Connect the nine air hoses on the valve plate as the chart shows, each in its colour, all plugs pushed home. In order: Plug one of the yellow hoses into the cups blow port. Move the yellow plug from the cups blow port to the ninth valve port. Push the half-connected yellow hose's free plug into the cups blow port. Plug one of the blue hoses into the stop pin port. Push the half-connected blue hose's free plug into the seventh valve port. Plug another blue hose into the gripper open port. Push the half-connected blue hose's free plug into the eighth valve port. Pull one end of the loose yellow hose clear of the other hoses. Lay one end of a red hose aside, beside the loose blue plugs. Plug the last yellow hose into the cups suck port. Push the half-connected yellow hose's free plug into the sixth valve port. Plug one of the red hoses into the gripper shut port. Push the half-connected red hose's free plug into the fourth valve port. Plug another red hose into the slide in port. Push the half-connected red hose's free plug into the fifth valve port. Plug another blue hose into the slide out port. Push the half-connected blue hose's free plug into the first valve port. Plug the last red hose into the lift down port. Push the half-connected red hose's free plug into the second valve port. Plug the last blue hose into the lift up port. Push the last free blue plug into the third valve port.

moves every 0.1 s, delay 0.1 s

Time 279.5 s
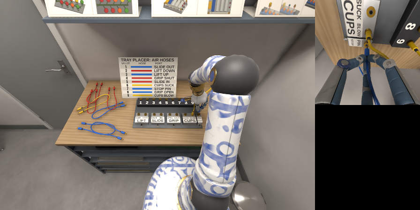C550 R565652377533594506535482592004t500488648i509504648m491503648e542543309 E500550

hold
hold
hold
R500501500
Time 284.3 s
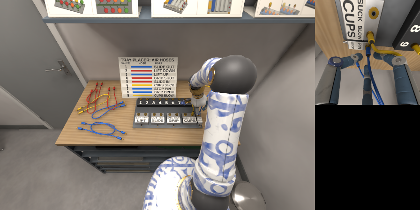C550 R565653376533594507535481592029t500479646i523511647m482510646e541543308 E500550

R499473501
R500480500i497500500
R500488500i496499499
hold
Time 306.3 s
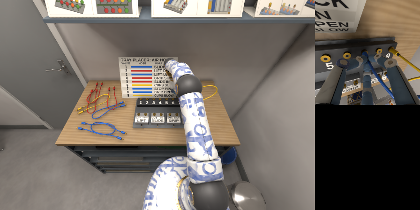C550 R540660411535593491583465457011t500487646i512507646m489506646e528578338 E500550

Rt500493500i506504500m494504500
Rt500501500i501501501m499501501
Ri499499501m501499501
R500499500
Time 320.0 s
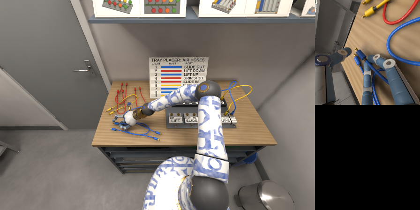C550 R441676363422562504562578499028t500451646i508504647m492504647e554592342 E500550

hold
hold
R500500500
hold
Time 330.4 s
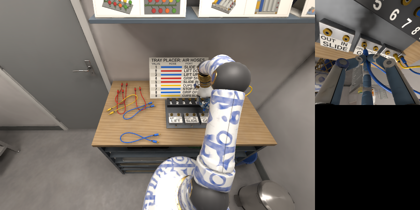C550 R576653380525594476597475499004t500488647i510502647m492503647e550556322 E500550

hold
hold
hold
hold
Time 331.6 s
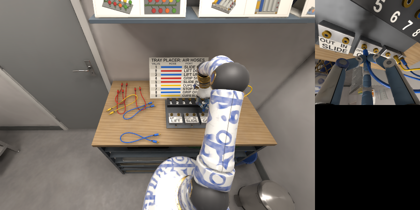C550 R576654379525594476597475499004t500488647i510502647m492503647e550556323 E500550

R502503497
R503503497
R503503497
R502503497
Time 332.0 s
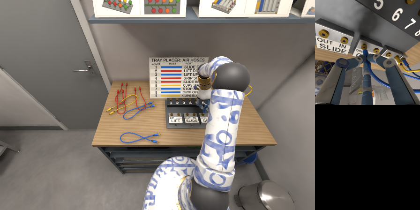C550 R577655378525594476597475499004t500488647i510502647m492503647e551556322 E500550

R501502498
R500502499
hold
Rt500502500i497502499m501500499
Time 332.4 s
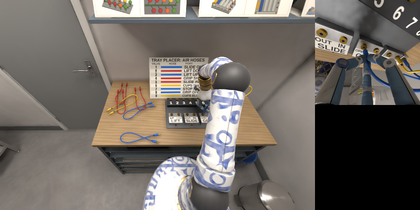C550 R577656378525594476597474499004t500489647i510502647m492504647e551556322 E500550

R500500500t500503500i494504499m502501498
Rt500504500i492504499m503501498
Rt500505500i490503498m504499497
Ri490501497m506495496
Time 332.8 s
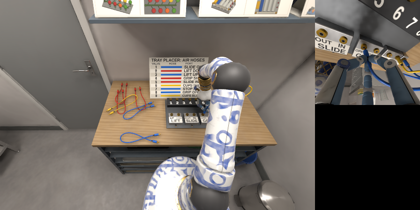C550 R577656378525594476597475499005t500491647i508507648m491508648e551556322 E500550

Rt500502499i490498495m507493495
hold
hold
hold
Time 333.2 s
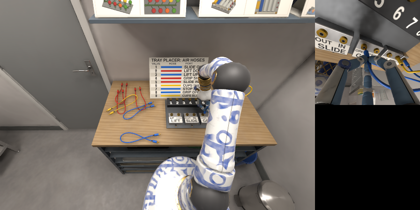C550 R577656378525594476597475499004t500491647i507507648m490507647e551556322 E500550

R500498500
R499497500
R496498501
R494499502
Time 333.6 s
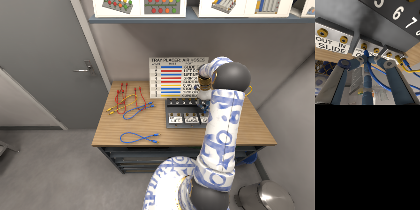C550 R576655378525594476597475499004t500491647i507507647m490506647e550555322 E500550

R496500501
R499500500
R500500500
hold
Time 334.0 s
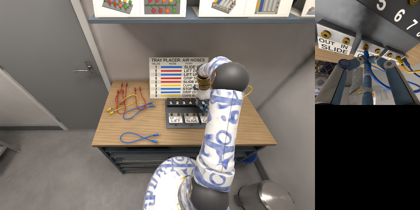C550 R575655378525594476597475499004t500491647i507507647m490506647e550556323 E500550

hold
hold
hold
hold
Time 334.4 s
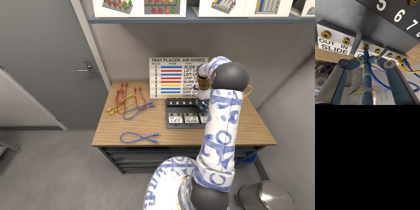C550 R575655378525594476597475499004t500491647i507507647m490506647e550556323 E500550

R501500501
R501500502
R501500501
R501501500
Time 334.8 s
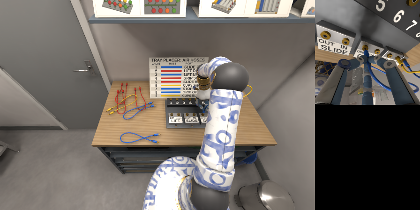C550 R576656379525594476597475499004t500491647i507507647m490506647e550556323 E500550

R502502499
R502503498
R501503499
hold
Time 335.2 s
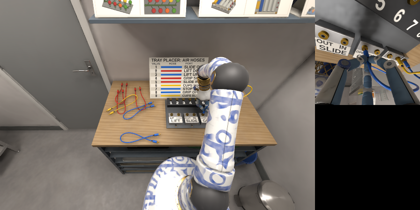C550 R576657378525594476597475499004t500491647i507507647m490506647e550556323 E500550

hold
hold
hold
hold
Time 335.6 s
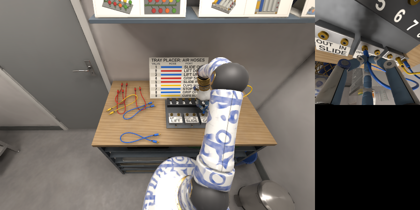C550 R576657378525594476597475499004t500491647i507507647m490506647e550556323 E500550

R499501499
R499503498
R499504497
R499505497
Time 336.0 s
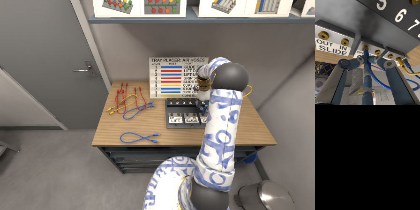C550 R576658378525594476597474499004t500491647i507507647m490506647e550556323 E500550

R500507498t500498500i500495499m505496499
R500508499t500497499i500493498
R500509499t500497499i500491497m504496499
R500509499i499491497m506496498
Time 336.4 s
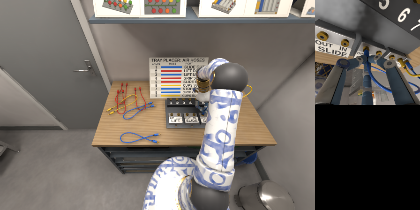C550 R576659378525594476597474499005t500489646i508505646m490505648e550557324 E500550

Ri498491497m508496496
Rt500501502i497492498m510497495
hold
hold
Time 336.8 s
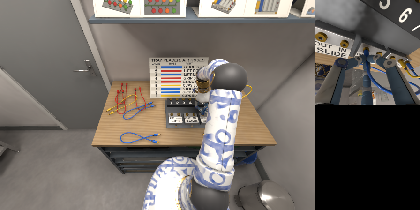C550 R576660378525594476597474499004t500489647i508504647m491504648e550557324 E500550

R500503500500500500500t500500499i502502500m499502499
R501501500t500493499i507506499m494505498
Rt500488499i512509499m489507497
R500500500t500486500i512508499m489507498
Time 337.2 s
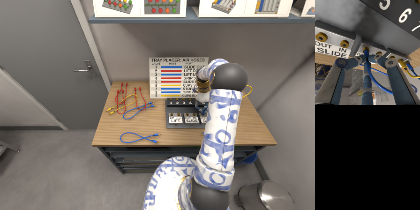C550 R576660377525594476597474499015t500484646i513508646m487508646e550557324 E500550

Rt500493500i506503500m494503500
Rt500500501i501500501
R500498500m501499501
R500488500
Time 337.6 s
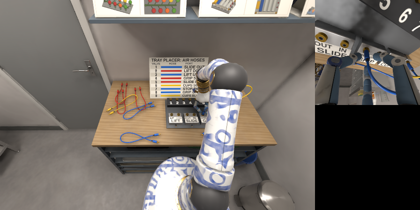C550 R576660377525594476597474499028t500478647i519511646m481511646e550557323 E500550

R500475500t500501500
R500467499
R500467499
R500474499
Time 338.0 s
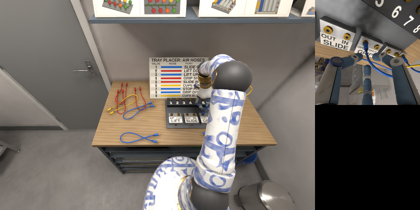C550 R576648377525594477597474499027t500479647i518511647m482511646e549552319 E500550

R500481500
R500490500
hold
hold
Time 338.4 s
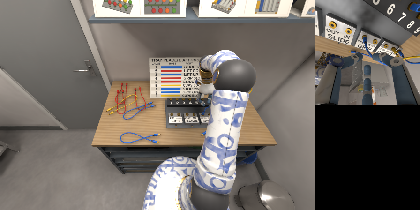C550 R576643377525594477597474499027t500479647i518511647m482511646e549550317 E500550

R484484500502499502500t500498500i502501500m498501500
R468469499503497504500
R458467494504495506500
R455475489504494507500
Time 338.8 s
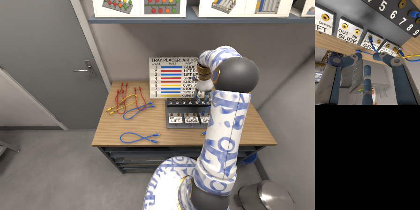C550 R565633377521596481598479502030t500477647i520512647m480512646e545545311 E500550

R453481484505494507500
R450484481505494507500
R450487479505495508500
R450489478505494508500
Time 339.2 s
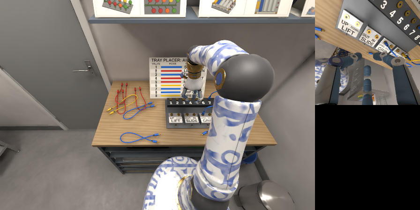C550 R544626369513599491599488510031t500477647i520512647m480512646e540537298 E500550

R451490478505494507500
R452491479505494507500
R460494483504495506500
R471496488503497505500
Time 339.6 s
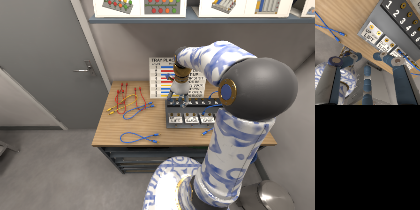C550 R524623361504600499598496518031t500477647i520512647m480512646e536532286 E500550

R484498494502498503500
hold
hold
hold
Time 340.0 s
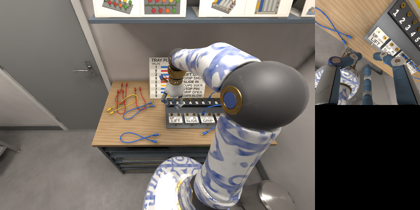C550 R520622360502600501598498519031t500477647i520512647m480512646e536531283 E500550

hold
hold
B500493500
B500482500
B500470500
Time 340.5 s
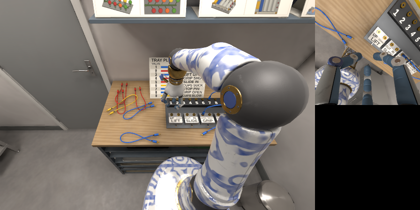C550 R520622360502600501598498519031t500477647i520512647m480512646e538531283 E500550

B500461500
B500454501
B500450501
B500450500
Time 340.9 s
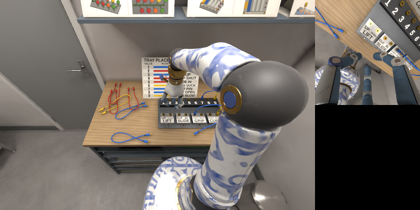C550 R520622360502600501598498519031t500477647i520512647m480512646e539531283 E500550

B501453500
B501460500
B500470500
B500483500
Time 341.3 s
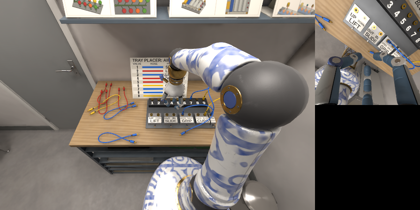C550 R520622360502600501598498519031t500477647i520512647m480512646e536532283 E500550

R498500499
hold
hold
hold
